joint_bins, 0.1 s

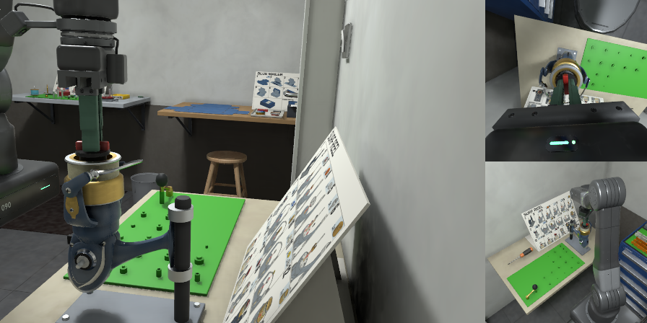R joints 26 32 83 0 65 138, 476 -273 257, 0 0 -100, -28 96 0, 9. Torso joints 471. Base. Camera 747 -768 373, -13 96 -25, 99 15 5

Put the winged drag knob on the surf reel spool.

128 128 128 128 128 162 14 128 128 128 128
